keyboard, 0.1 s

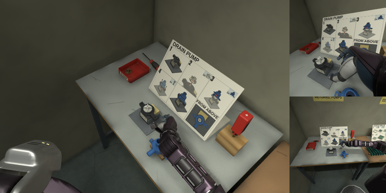R 60 756 494, -51 67 54, 72 -2 70, 33, tips 13 8 104, 13 71 105, 5 36 63, -9 34 55, -18 33 50. Base. Camera 891, 0 77 64, 100 0 0

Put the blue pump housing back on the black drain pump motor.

> d7 f1 s20 i1 e1 j1 x1
